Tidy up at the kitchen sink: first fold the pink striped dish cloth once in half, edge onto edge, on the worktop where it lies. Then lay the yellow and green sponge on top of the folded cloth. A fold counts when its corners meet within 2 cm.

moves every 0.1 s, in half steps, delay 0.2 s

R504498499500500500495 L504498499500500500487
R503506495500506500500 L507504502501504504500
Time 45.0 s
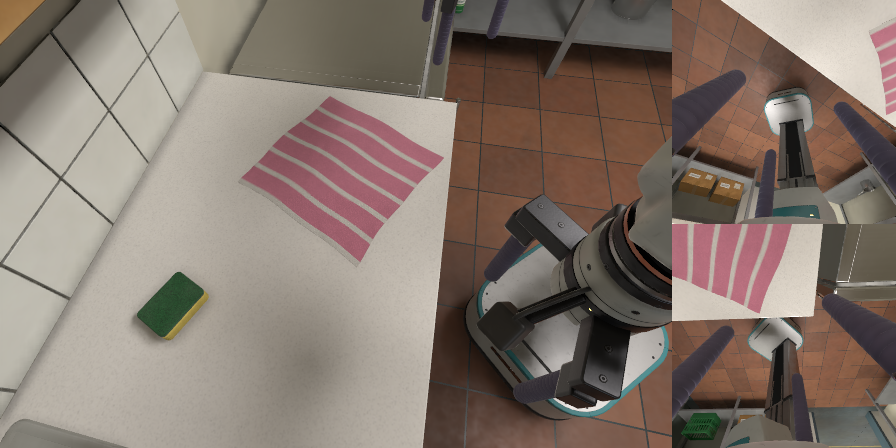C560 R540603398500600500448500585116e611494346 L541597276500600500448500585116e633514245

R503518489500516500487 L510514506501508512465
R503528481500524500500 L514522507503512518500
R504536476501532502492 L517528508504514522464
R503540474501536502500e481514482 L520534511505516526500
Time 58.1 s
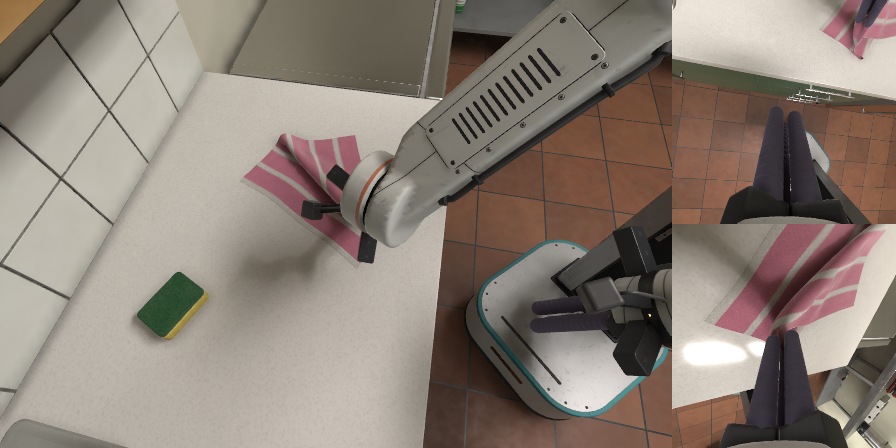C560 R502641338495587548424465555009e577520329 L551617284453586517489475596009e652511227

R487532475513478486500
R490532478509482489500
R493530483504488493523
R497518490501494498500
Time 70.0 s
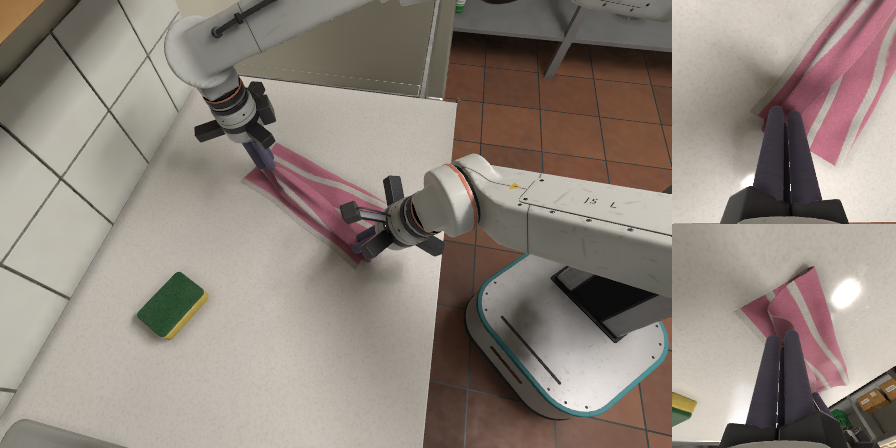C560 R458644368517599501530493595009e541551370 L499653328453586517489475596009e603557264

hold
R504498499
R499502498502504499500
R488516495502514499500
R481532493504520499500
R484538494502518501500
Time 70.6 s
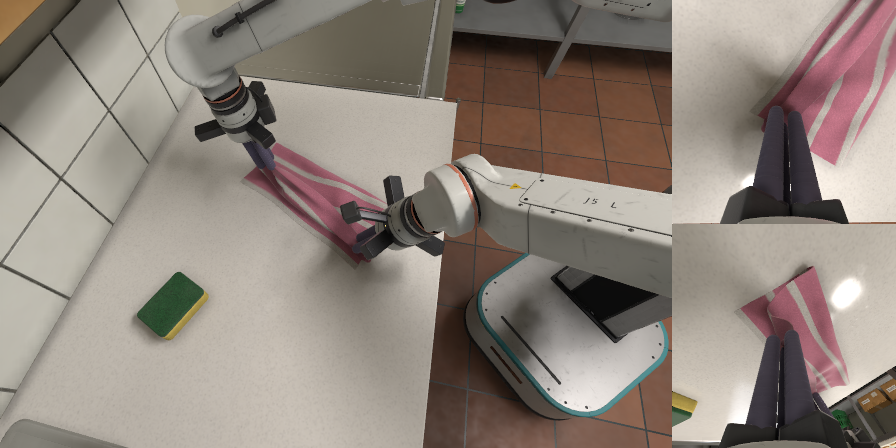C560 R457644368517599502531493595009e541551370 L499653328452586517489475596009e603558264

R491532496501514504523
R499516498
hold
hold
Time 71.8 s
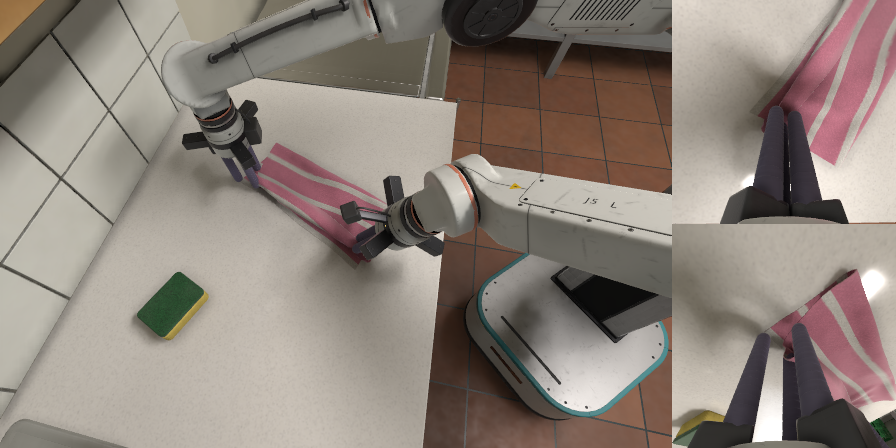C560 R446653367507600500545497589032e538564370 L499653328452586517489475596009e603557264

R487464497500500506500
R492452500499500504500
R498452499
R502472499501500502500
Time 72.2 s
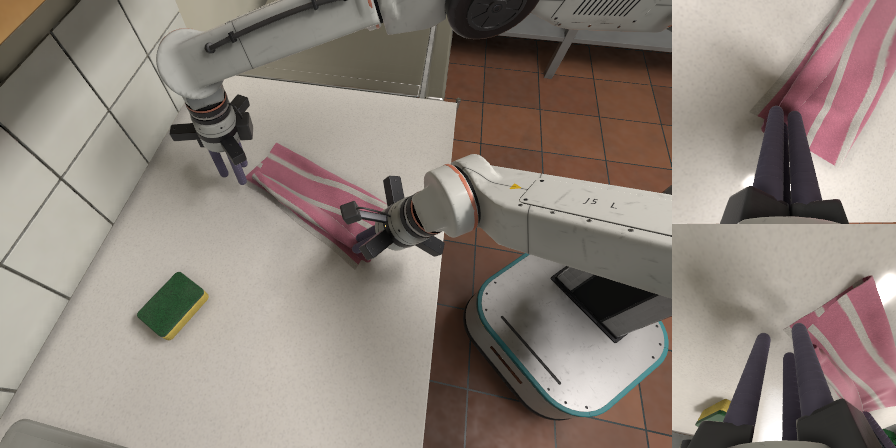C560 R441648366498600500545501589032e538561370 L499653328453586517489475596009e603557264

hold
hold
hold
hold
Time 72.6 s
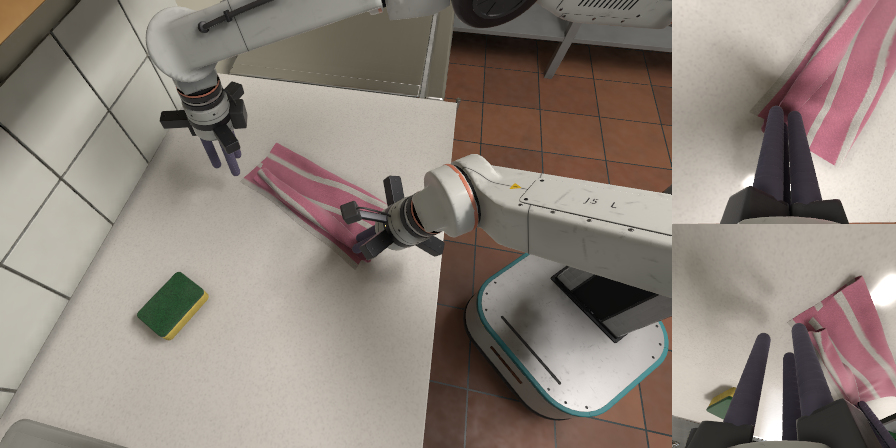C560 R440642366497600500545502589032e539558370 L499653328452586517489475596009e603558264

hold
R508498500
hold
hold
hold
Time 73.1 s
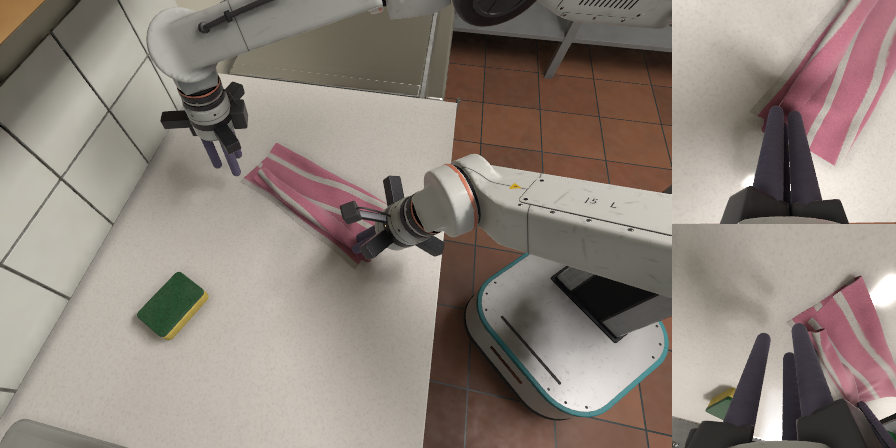C560 R440642366497600500545502589032e539557370 L499653328453586517489475596009e603557264

R506500500502500501510
R516504512509498504500
R528508526516498506525
R535512536523498508500
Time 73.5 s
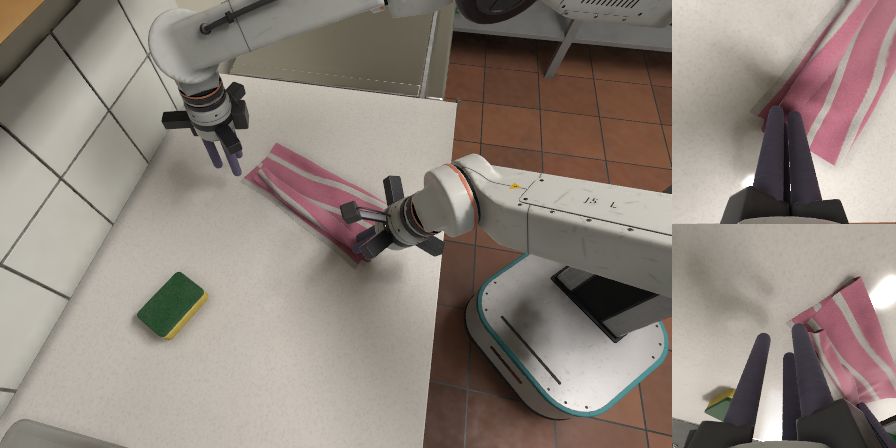C560 R441642367496600501544500590032e539556369 L499653328453586517489475596009e603557264

R535518538525498510500
R524530527518498505500
R511542511507500502500
R505544503
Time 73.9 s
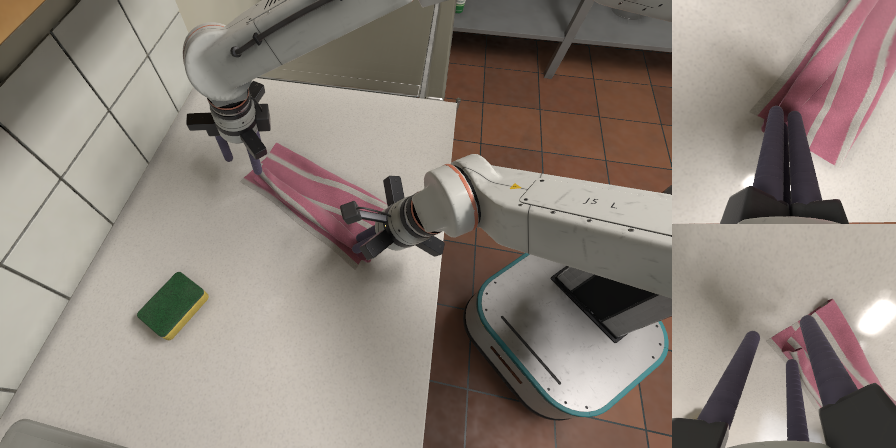C560 R447646374490598517543489589057e544545362 L500653328452586517489475596009e603558264

R502532501500500500509
R503514503
R508504506500500500522
R509504510
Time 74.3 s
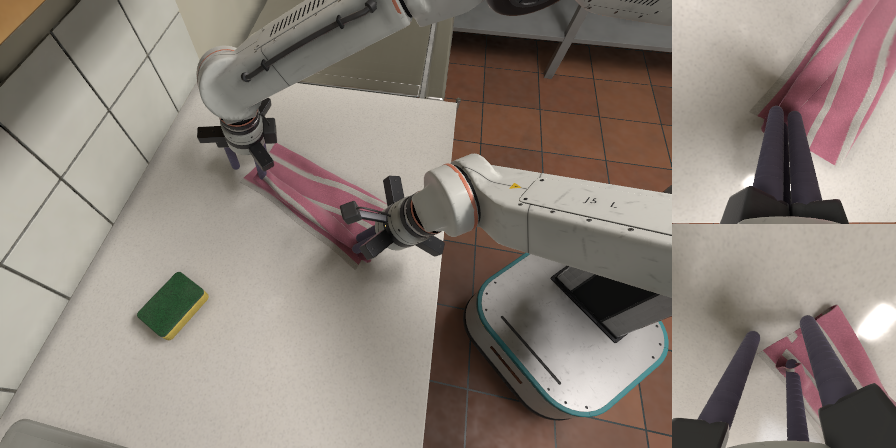C560 R448654375490598518543488589057e543548360 L500653328453586517489475596009e603557264

R509506512500500500513
R510504514
R510504514501500498515
R510504516
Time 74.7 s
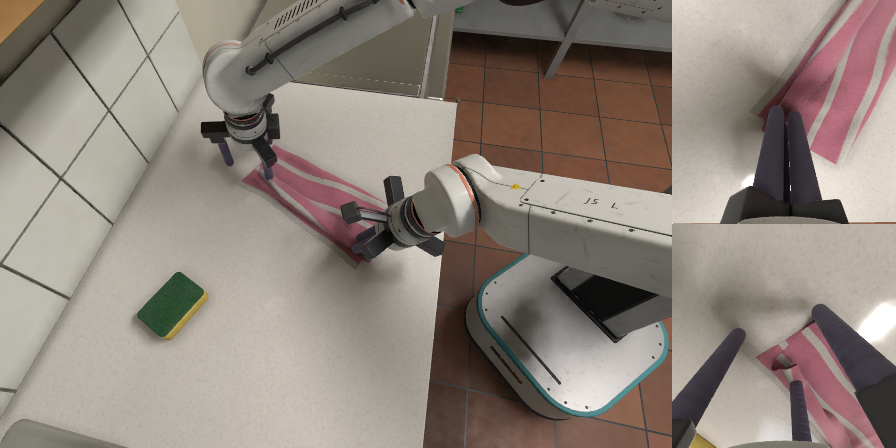C560 R449654377489598517543489589090e544546361 L500653328452586517489475596009e603558264

R512504513502500499513
R512504515
R509504512
R506504509
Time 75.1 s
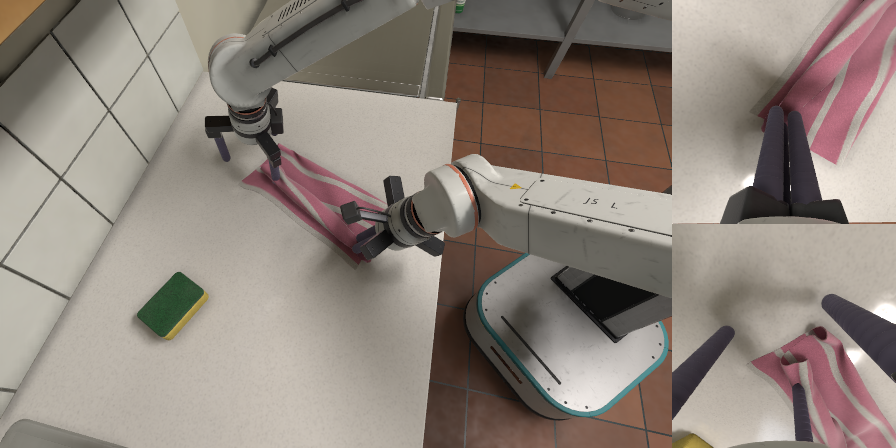C560 R450653380489598517543490590116e545544362 L500653328452586517489475596009e603558264

hold
hold
R505486503
R505468505502500499496
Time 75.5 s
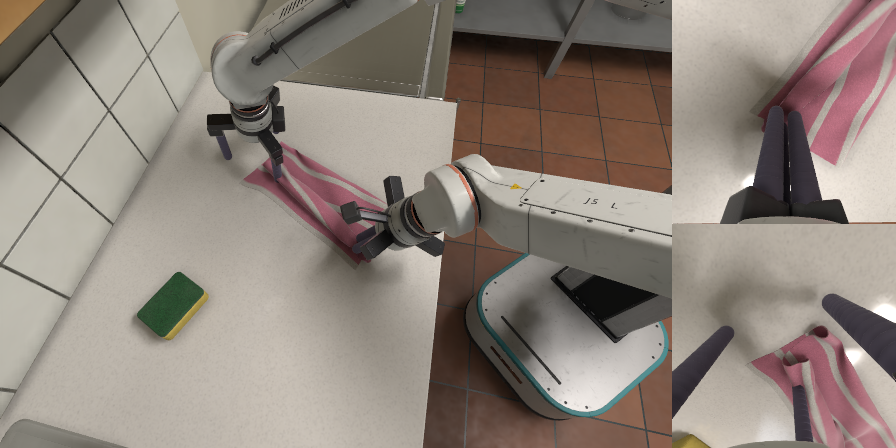C560 R451653381489598517543489590116e545543363 L500653328452586517489475596009e603558264

R504458501500498500500
R508462500500494500467
R513472501497486505500e512470505
R519484503492478508460e517460516
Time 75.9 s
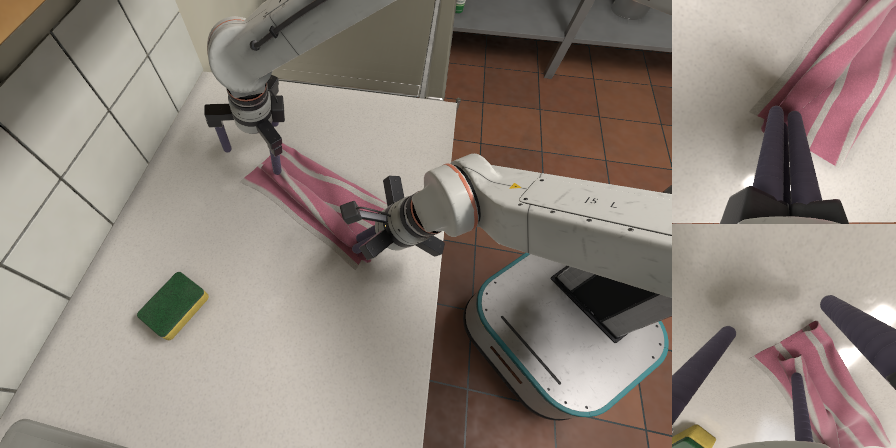C560 R451647382489598517542489590106e546540363 L499653328453586517489475596009e603558264

R524490504489472507471e517460533
R524492504491472506460e516464543
R523492502492472508471e516466550
R525492501490472509462e517470555
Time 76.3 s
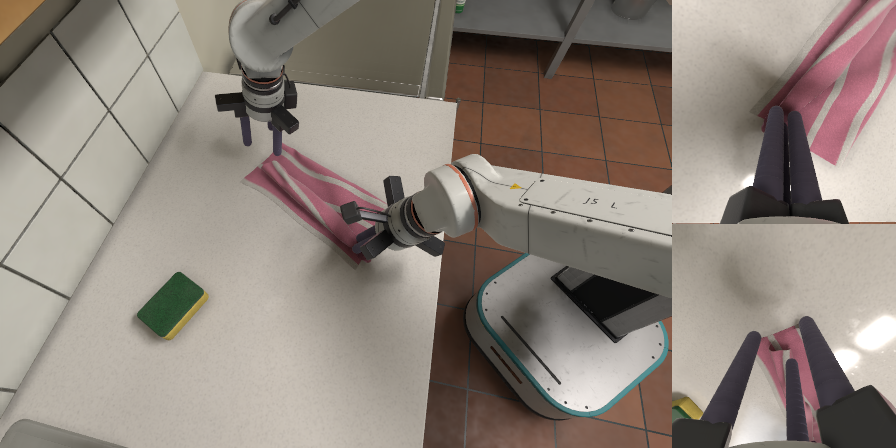C560 R455644383481598509526496597049e551530367 L499653328453586517489475596009e603557264

R523492502489474507500
R521492501491476506500
R513496501
R506498498498496501500
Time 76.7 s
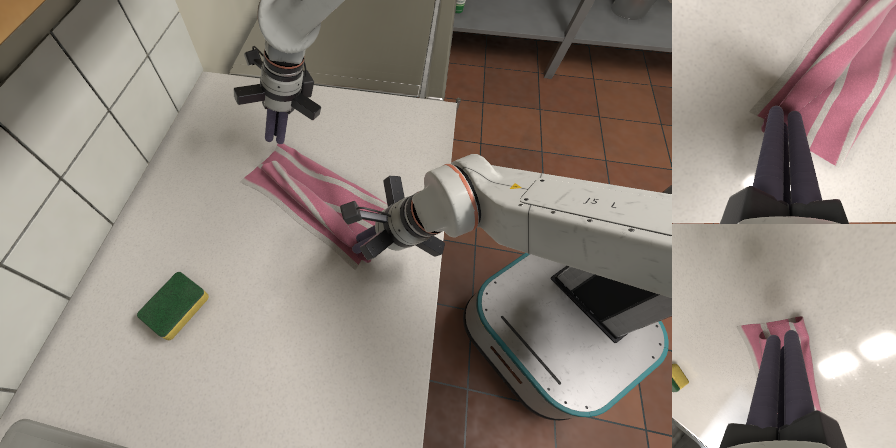C560 R460643383474597497506504600008e555522379 L499653328452586517489475596009e603558264

R501498498500498500500
hold
hold
hold
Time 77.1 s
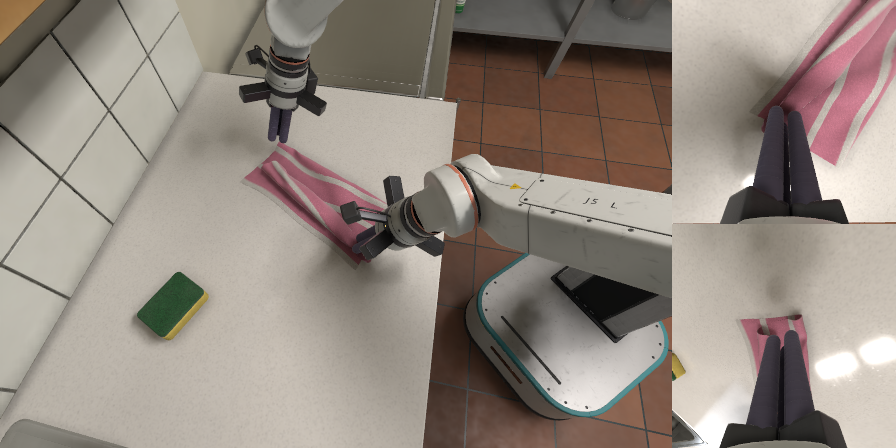C560 R461642383473596495501505600008e557521383 L499653328453586517489475596009e603558264

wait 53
R501518498500502500500
R499536496500506500500
R498542494
R498536494501504502500
R501530498
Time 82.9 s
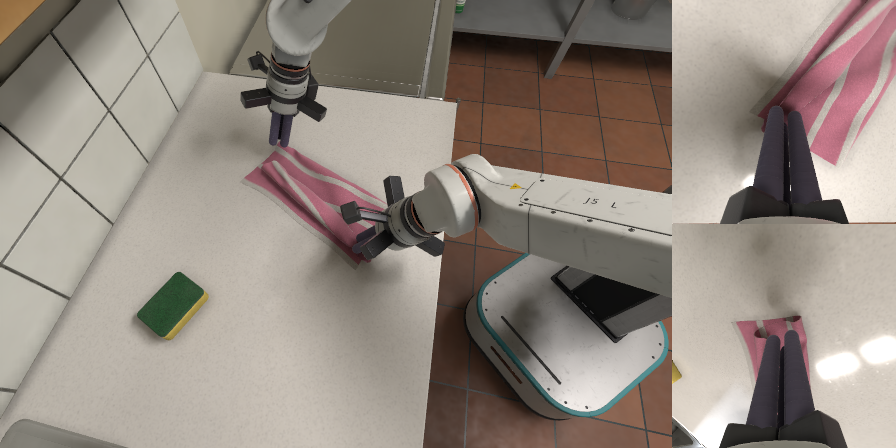C560 R461647383473596496503505600008e555523382 L499653328452586517489475596009e603558264

R501522498502502499517
R495510497507500496500
R488500493512500492535
R487500491512500492500
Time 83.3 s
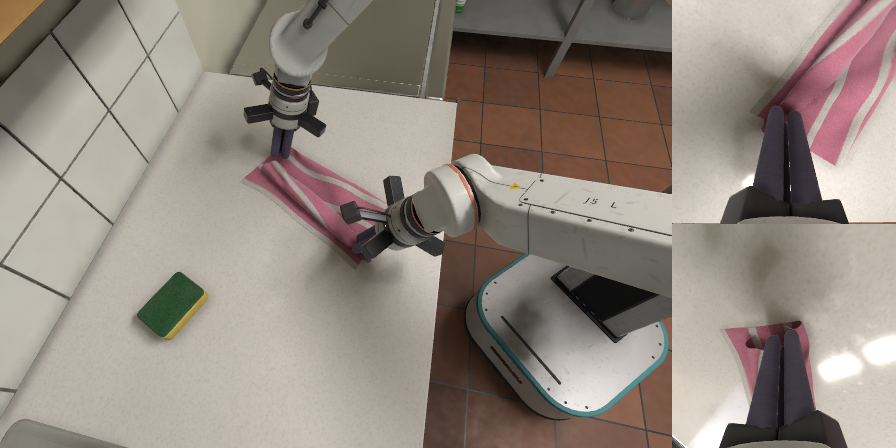C560 R460654382473596497505505600009e552527381 L499653328453586517489475596009e603558264

R485502490509500494520
R483500490505500497500
R485502492504500499522
R485500490504500499500
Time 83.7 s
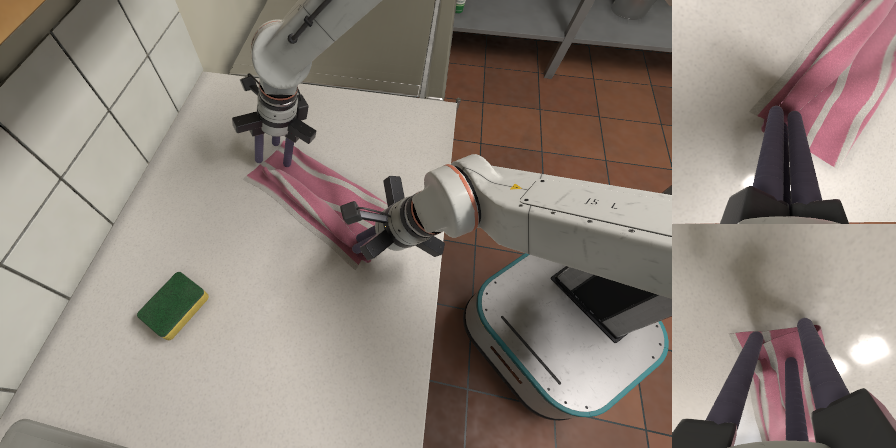C560 R456653380479598505505496600062e549532371 L499653328452586517489475596009e603558264

R485502490503500497522
R485500490504500499500
R485500492502500499520
R483500490
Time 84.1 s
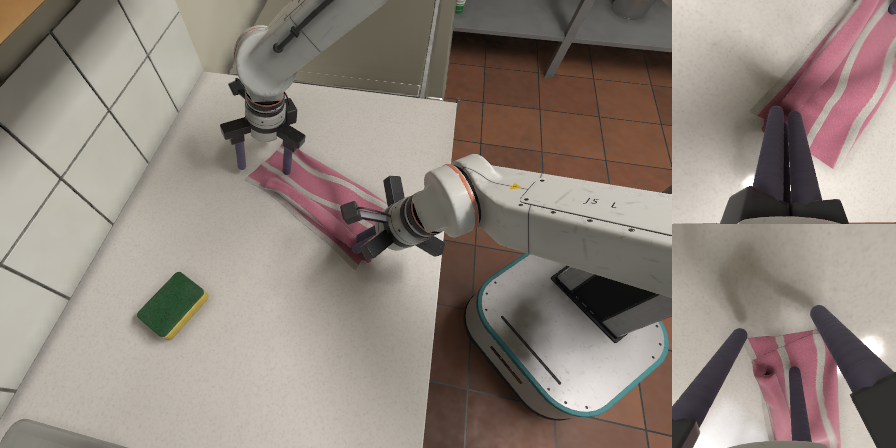C560 R453653378480598508505493600096e547536369 L499653328452586517489475596009e603558264

R485500492500500500500
R492500494
hold
hold
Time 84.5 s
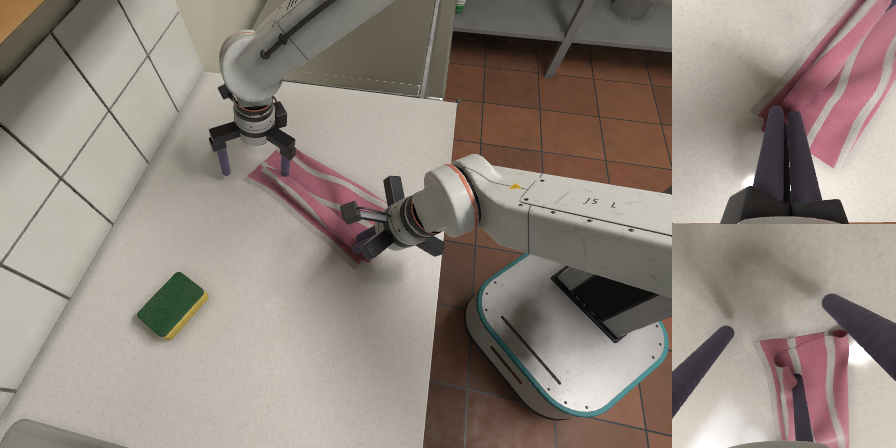C560 R449653376482598509505492600116e546539367 L499653328452586517489475596009e603558264

hold
hold
R501474498 L505482495
R503452497499500502490 L509456487
R521444486 L526438474
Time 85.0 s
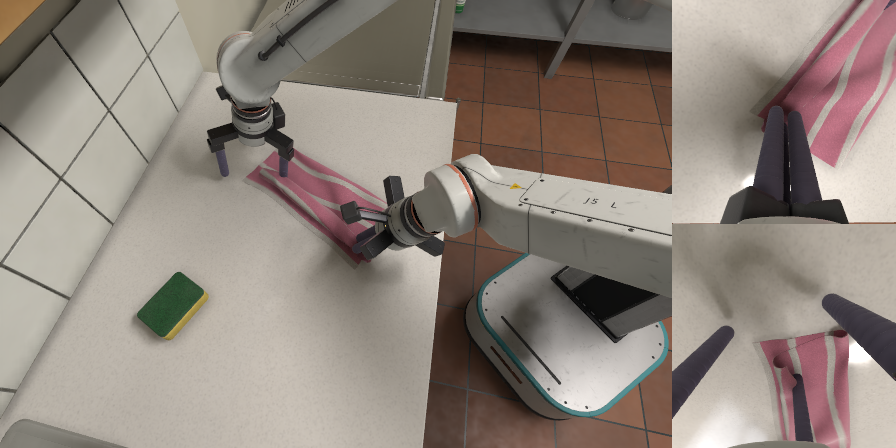C560 R449653376482598509505491600116e546540367 L499653328452586517489475596009e603558264

R547452473499496502473 L550436462e528446449
R565468457497494503500 L566444447e537444436
R577488446494494502478 L574454438e543444437
R580500443494492502500 L576460438e547448437
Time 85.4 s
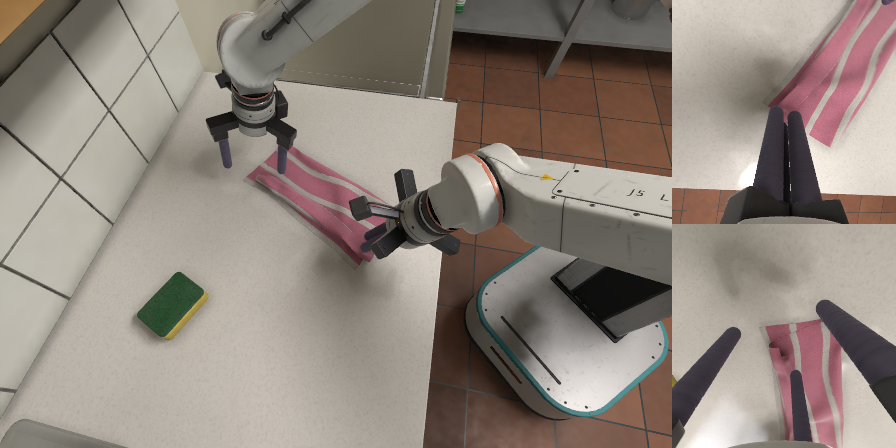C560 R452644373480598508504493600090e551530366 L504643323453586517489475596009e607547257

R579500446494492502478 L574462438e552452438
R580500445492492502500 L576462438e556456439
R582498445492492502478 L579460439e562460440
R582498443494492502500 L579460439e566466439
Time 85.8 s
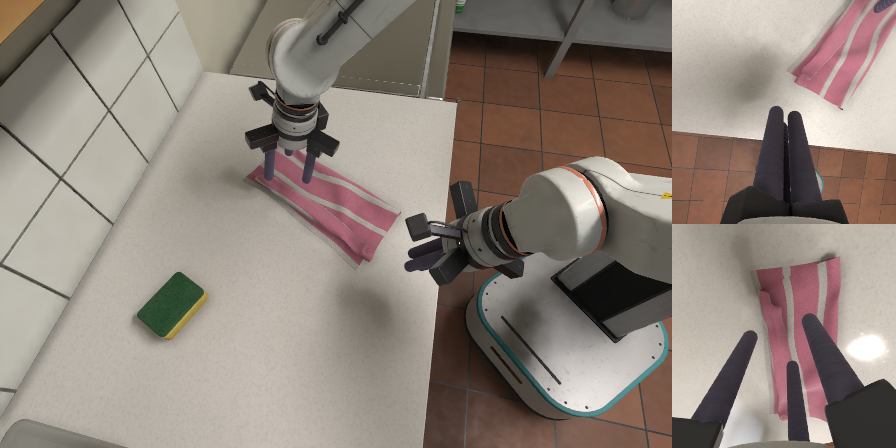C560 R471642359477597502497497600049e563515362 L522632307452586517489475596009e622529240

R582498443494492502478 L576460438e568472438
R580498443495492503500 L576460436e573478439
R577500446495492503486 L574462438e576484442
R567500455494494502500 L566468447e569490450
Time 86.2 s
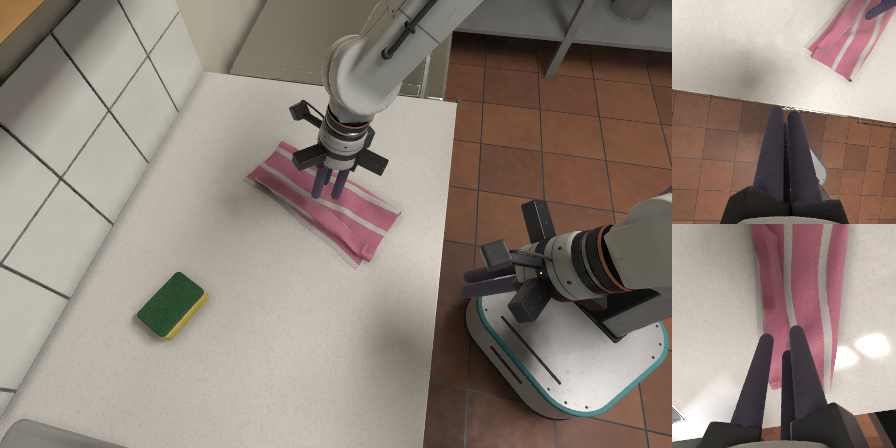C560 R489642347475597496491502600011e573507359 L539623294452586517489475596009e639521227

R553498465496496499500 L553474459e556496460
R528498482498496499500 L529486478e529502476
L509496494
hold
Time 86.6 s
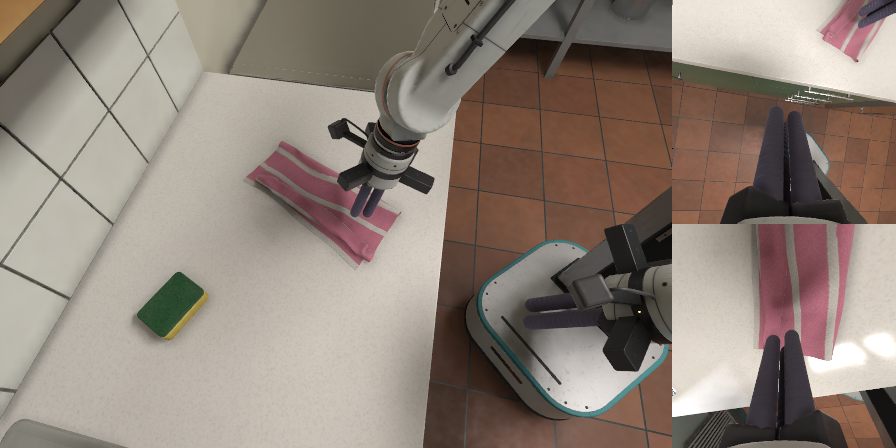C560 R501642338474596492487504599009e578504358 L551617284452586517489475596009e650519219

R501500502 L501500502
hold
hold
L506496498
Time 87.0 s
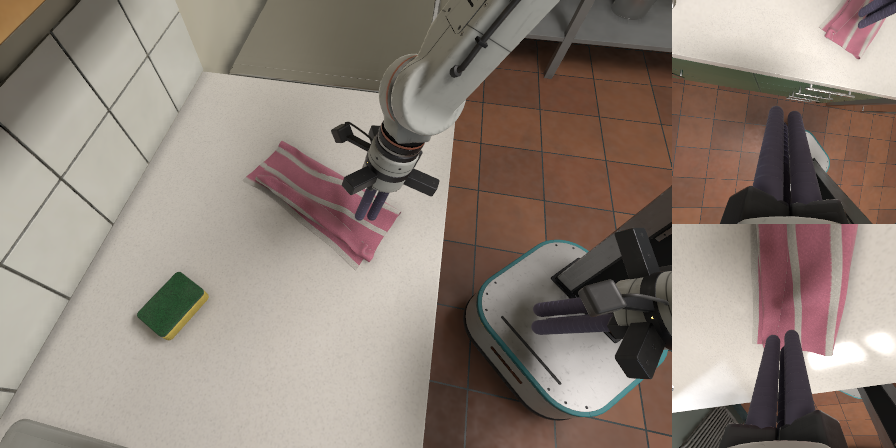C560 R502643337475596491486505599009e578504358 L551617283453587517489475596009e652519218

R502496499
hold
hold
L504498499
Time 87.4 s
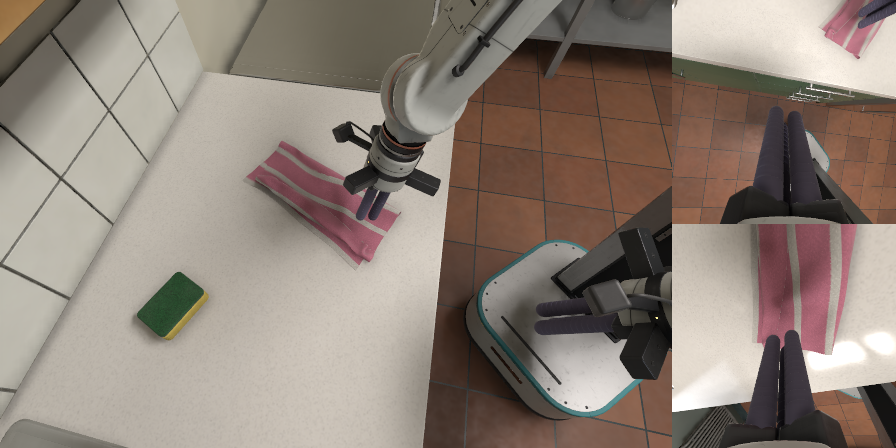C560 R502642337474596492486505599009e578504358 L552617283453587517489475596009e652519218

hold
hold
hold
hold
